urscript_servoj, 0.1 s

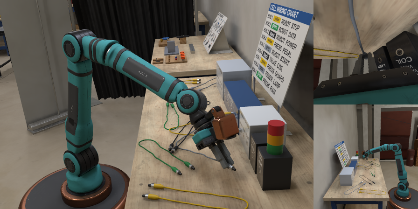R joints 31 10 101 -27 28 37, 741 -470 53, 46 -53 -71, 75 66 0, 13. Base. Camera 674 -1350 608, -14 92 -37, 99 12 -8
servoj([0.5468, 0.1680, 1.7690, -0.4692, 0.4876, 0.6385])
rq_move(224)
set_base([0.000, 0.000, 0.0000])

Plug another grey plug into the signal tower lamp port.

servoj([0.5956, 0.1695, 1.7660, -0.1162, 0.4166, 0.1485])
rq_move(254)
